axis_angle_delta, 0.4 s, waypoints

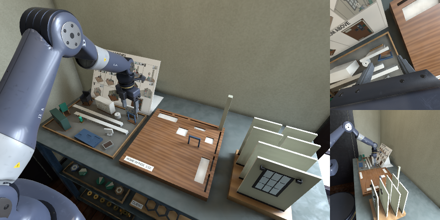R 633 40 107, 0 0 -100, -21 -98 0, 68. Base. Camera 76 -362 660, 71 28 -65, 37 -93 1

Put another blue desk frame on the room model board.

position: -0.2 0.1 -1.6; gripper: 6.4
